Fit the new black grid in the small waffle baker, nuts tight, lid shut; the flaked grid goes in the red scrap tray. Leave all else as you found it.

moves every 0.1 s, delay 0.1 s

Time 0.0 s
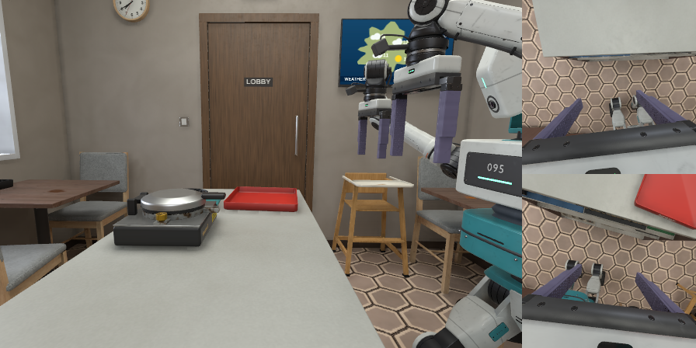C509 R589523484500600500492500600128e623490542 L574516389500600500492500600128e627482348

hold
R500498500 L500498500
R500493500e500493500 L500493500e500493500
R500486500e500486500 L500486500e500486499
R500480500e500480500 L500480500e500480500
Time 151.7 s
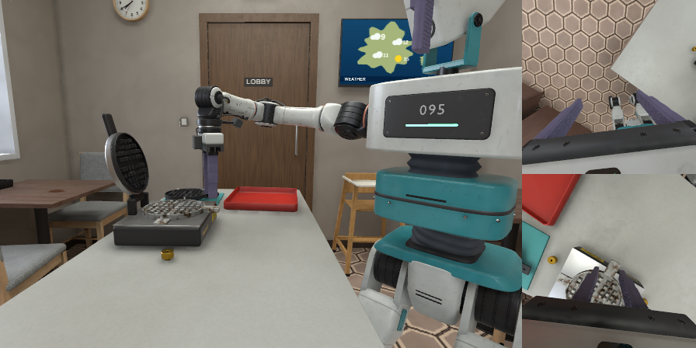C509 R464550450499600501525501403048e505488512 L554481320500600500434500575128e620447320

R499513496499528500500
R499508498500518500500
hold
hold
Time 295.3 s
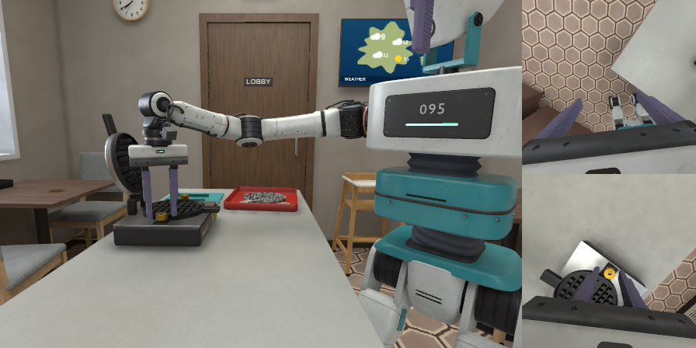C509 R438556423501600500411501455046e490504475 L554481320500600500434500575128e621446320

R500488499500467500500
R500485500500461500500
R500483502500460500500
R500482502500460500500
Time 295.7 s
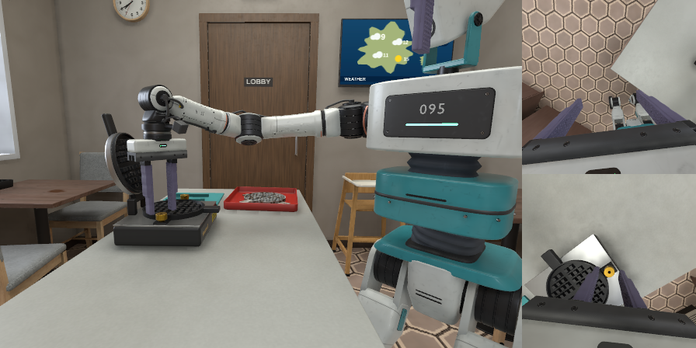C509 R438551423500600501442501419046e490500474 L554481320500600500434500575128e621446320

R501480501500461500508
R502480501500461500500
R501479501500461500500
R501478503500461500500
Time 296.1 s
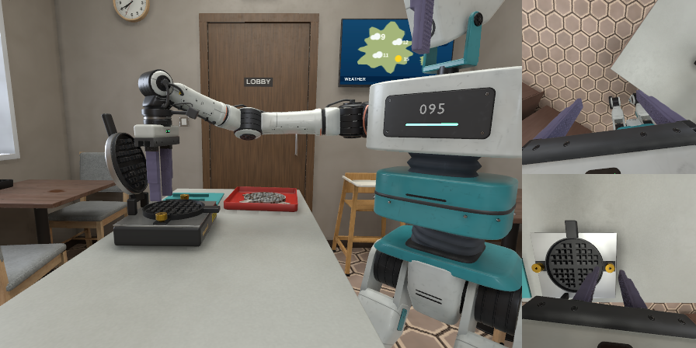C509 R439542424500600501498501400050e490496474 L554481320500600500434500575128e621446320

R501477504500460500500e501484502
R501476505500460500500e502480505
R500475505500461500500e502479503
R499475506500461500500e503479503
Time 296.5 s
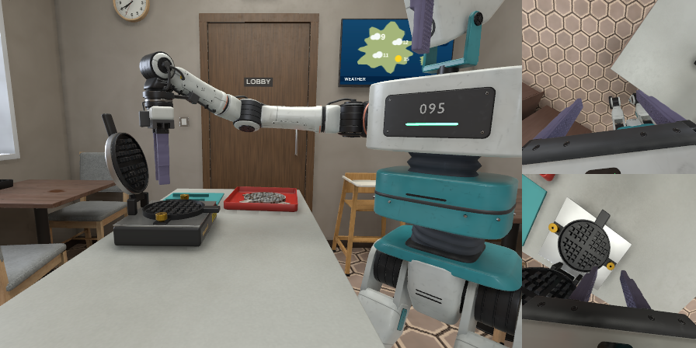C509 R439532426499600500555501416054e490488475 L554481320500600500434500575128e621446320

R498475508500461500500e502480501
R498474510500461500500e502480500
R499474510500460500500e504479502
R498474511501460503500e505481507
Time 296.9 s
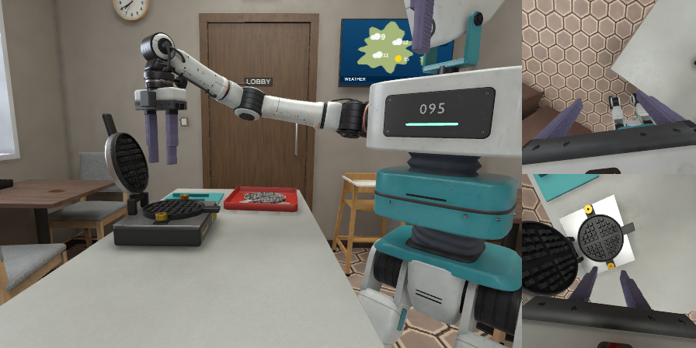C509 R438520430499600500592501462054e491479476 L554481320500600500434500575128e621446320

R496475512502461507500
R494476513503461508500
R491477513504461508500
R488476512505461508500
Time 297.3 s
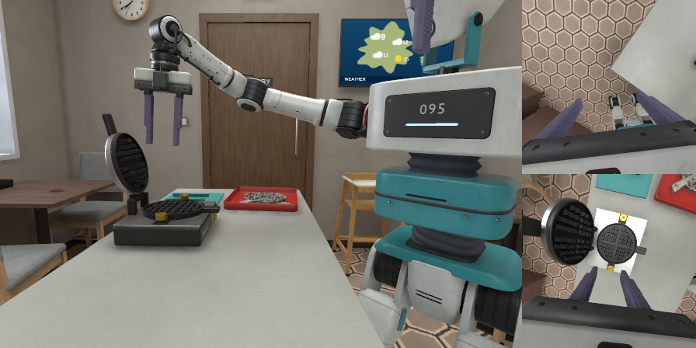C509 R436509435489599500597510521054e493475481 L554481320500600500434500575128e621446320

R485476513506461509500
R482477515507461509500
R480478515509462509500
R479482513511462509500
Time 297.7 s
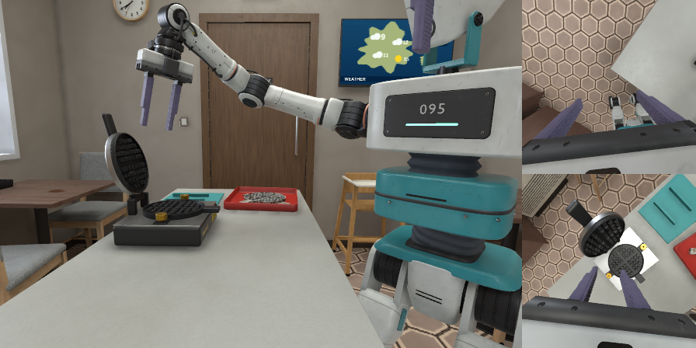C509 R429499441477597499567517573054e495471483 L554481320500600500434500575128e621446320

R479486510512462509500
R479490509513463509500
R479493508513466509500
R480495507509478509500
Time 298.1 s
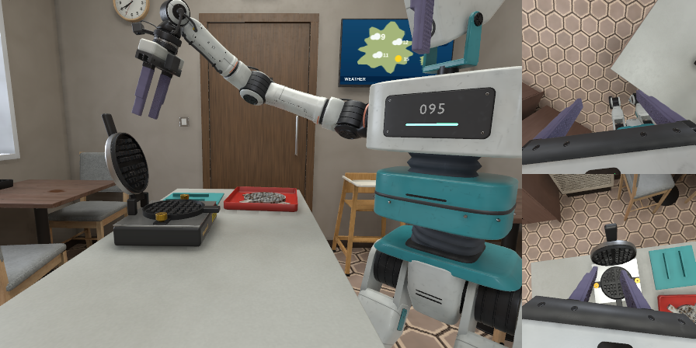C509 R420493446464593500515506599054e496470484 L554481320500600500434500575128e621446320

R480496506504492509500
R478496505501498509500
R477497504500500509500
R478497503500500510500
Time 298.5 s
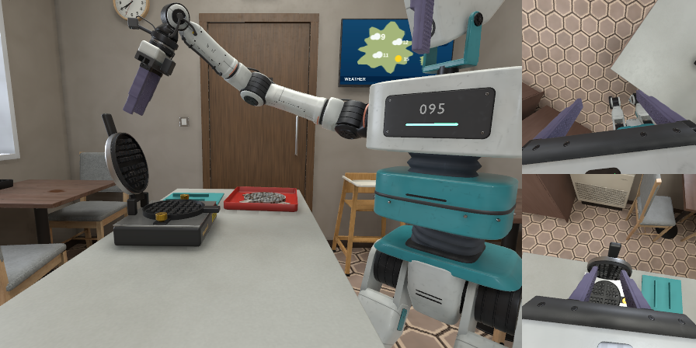C509 R411491448452588500501501600054e496471486 L554481320500600500434500575128e621446320

R480497502500500509500
R483498502500500506500
R486500501
R492500500
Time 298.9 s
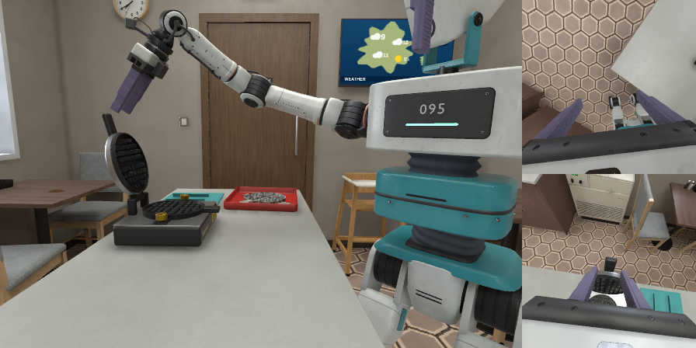C509 R403490450443582500501500600054e495472485 L554481320500600500434500575128e621446320

hold
hold
R497505501500501501497
R493509501
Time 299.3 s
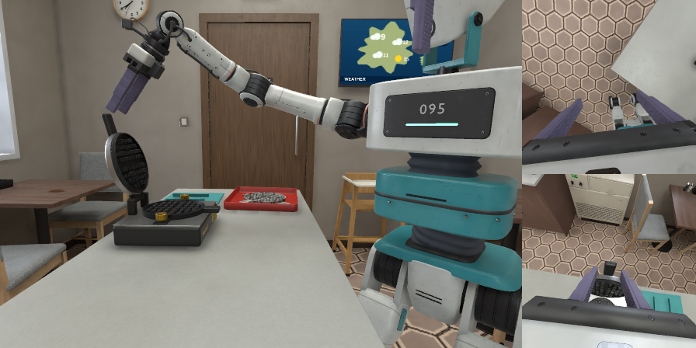C509 R401490450443582500501500600054e495472485 L554481320500600500434500575128e621446320

R491511501500500500500
R491510500
R491510500500500500497
R492511501
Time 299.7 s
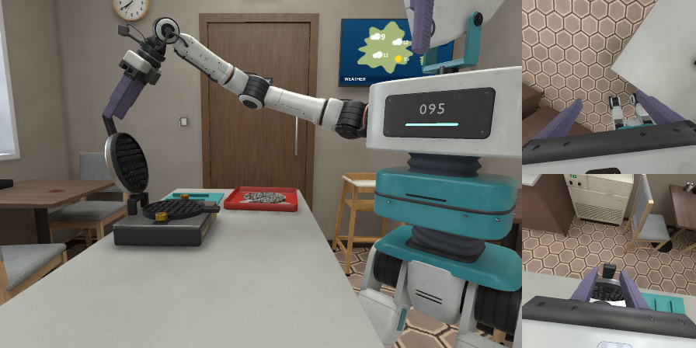C509 R397495450443582501502500600048e494474483 L554481320500600500434500575128e621446320

R492511501
R492510501
R495506500
hold
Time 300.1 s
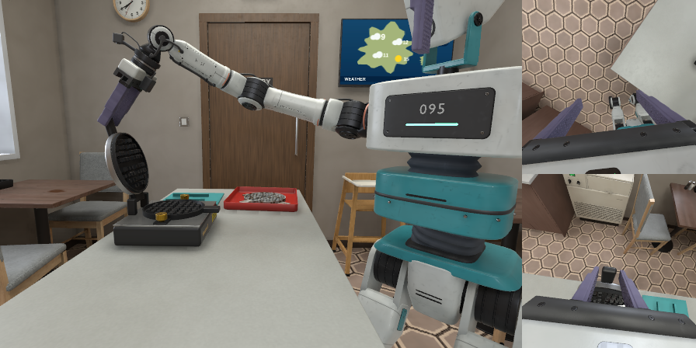C509 R394500450443582501502500600048e494475482 L554481320500600500434500575128e621446320

R500499500500500500497
hold
hold
R500500500500500500497
